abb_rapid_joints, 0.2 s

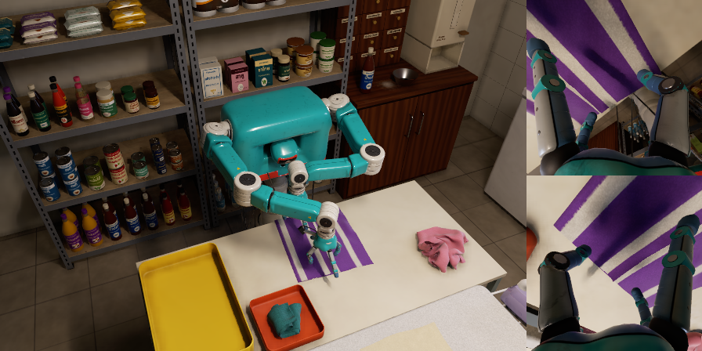R joints 88 17 -76 52 89 -85 -37, 562 -42 60, 0 0 -100, 1 100 0, 83, tips 0 -49 123, 93 0 111, 0 48 123, -96 0 108. L joints 84 15 -74 103 -98 91 12, 324 -41 60, 1 0 -100, -1 -100 0, 84, tips 0 49 123, 94 0 110, 0 -48 123, -96 0 109. Torso joints 404. Base. Camera 1437 -592 1307, -72 27 -64, 37 93 -2
T_ROB_R: MoveAbsJ [88.4,17.2,-75.6,52.4,88.6,-85.3,-37.2], vmax, fine, tool0;
T_ROB_R: g_MoveTo 83.3;
T_ROB_R: Set_thumb [0.0,-48.6,123.2];
T_ROB_R: Set_index [93.3,0.0,111.1];
T_ROB_R: Set_middle [0.0,48.1,123.1];
T_ROB_R: Set_ring [-96.2,0.0,108.3];
T_ROB_L: MoveAbsJ [84.5,15.3,-74.0,102.6,-98.5,90.7,12.0], vmax, fine, tool0;
T_ROB_L: g_MoveTo 83.7;
T_ROB_L: Set_thumb [0.0,48.7,123.2];
T_ROB_L: Set_index [94.4,0.0,110.2];
T_ROB_L: Set_middle [0.0,-48.4,123.2];
T_ROB_L: Set_ring [-96.1,0.0,108.6];
Set_torso [404.3];
Set_base [0.0,0.0,0.0];

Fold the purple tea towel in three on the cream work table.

T_ROB_R: MoveAbsJ [86.4,18.0,-76.1,53.3,87.6,-83.9,-35.5], vmax, fine, tool0;
T_ROB_R: g_MoveTo 83.7;
T_ROB_R: Set_thumb [0.0,-48.2,122.9];
T_ROB_R: Set_index [96.6,0.0,107.9];
T_ROB_R: Set_middle [0.0,47.9,123.0];
T_ROB_R: Set_ring [-95.7,0.0,108.6];
T_ROB_L: MoveAbsJ [83.3,14.7,-75.6,101.7,-100.0,89.2,9.5], vmax, fine, tool0;
T_ROB_L: g_MoveTo 84.2;
T_ROB_L: Set_thumb [0.0,48.9,123.2];
T_ROB_L: Set_index [97.4,0.0,107.2];
T_ROB_L: Set_middle [0.0,-48.8,123.2];
T_ROB_L: Set_ring [-96.4,0.0,108.4];
Set_base [-0.1,0.0,0.0];
